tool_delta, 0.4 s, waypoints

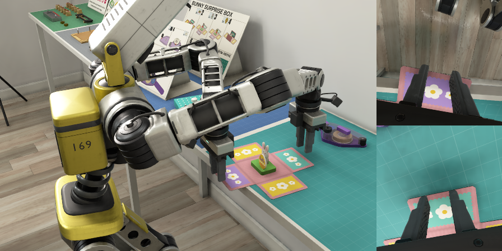R 301 676 1112, -1 100 0, 39 0 -92, 29. L 45 685 1005, 3 100 1, -39 0 92, 31. Base. Camera 713, -3 47 88, 100 5 0

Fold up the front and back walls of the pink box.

R509500510500502500500 L505500512499503500500 B500500500
